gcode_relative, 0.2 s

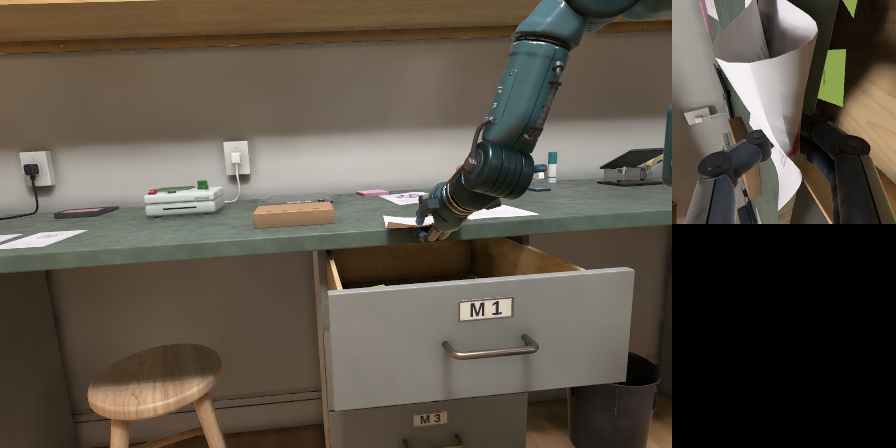R 488 324 192, 87 19 -45, -44 -9 -89, 1, tips 0 -7 121, 10 8 123, -10 8 122. Camera -228 532 336, 98 -8 -18, -9 -99 -5

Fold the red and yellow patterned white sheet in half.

G91 G1 X0.0 Y0.0 Z0.0 A0.0 B0.0 C0.0 S6.2
M100 (index) 0.0 4.0 -1.0
M100 (middle) 0.0 6.2 0.2
